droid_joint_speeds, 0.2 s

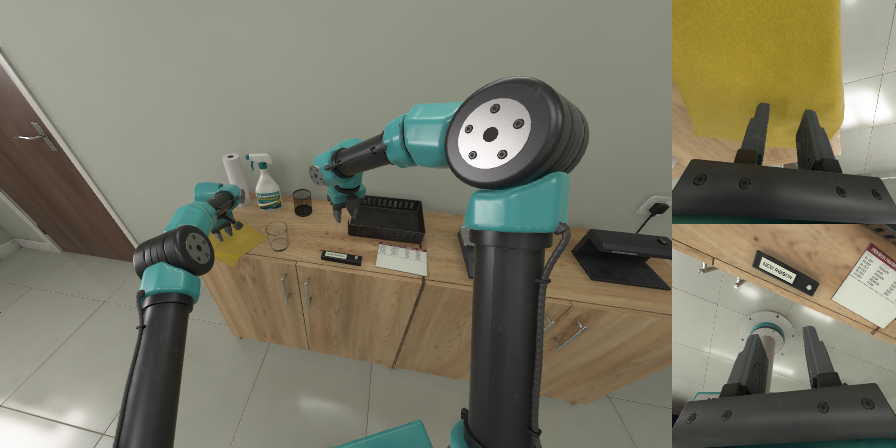R joints -15 29 102 -26 52 21, 626 -187 244, 10 2 -99, 17 -99 0, 38. L joints -4 72 41 -25 67 -129, 859 232 45, 6 4 -100, -61 79 0, 30. Camera 52 -20 711, 74 -18 -65, -24 -97 0

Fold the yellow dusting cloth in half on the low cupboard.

[-0.31, 0.37, 0.10, -0.26, -0.69, 0.08, 0.68, 0.00, 0.02, 0.03, -0.31, -0.27, 0.15, 0.68]
